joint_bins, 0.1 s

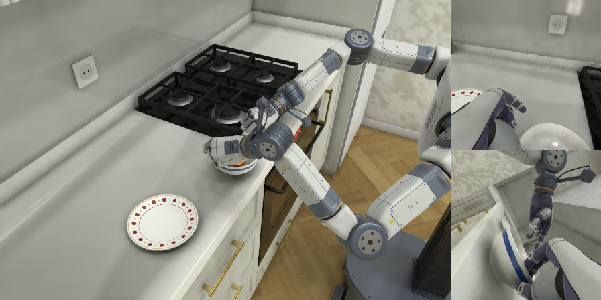R joints 97 -3 -109 66 -129 -1 -153, 635 274 51, 51 48 -71, -3 84 55, 3, tips 15 38 124, 23 54 125, 6 57 125, -10 43 56, -22 42 51. L joints 44 46 -4 93 52 -78 50, 658 396 101, 37 -52 -77, -86 -50 -8, 49, tips 15 -3 124, 15 -90 126, 7 -43 74, -10 -40 66, -21 -39 59. Torso joints 601. Base. Camera 317 1096 758, 33 -69 -64, -91 -42 -1

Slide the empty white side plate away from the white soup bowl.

128 128 128 128 128 128 128 0 128 128 128 128 128 128 128 128 128 128 128 128 128 128 128 122 127 131 129 109 138 142 104 128 119 128 128 137 128 128 128 128 128 128 128 128 128 128 128 128 128 128
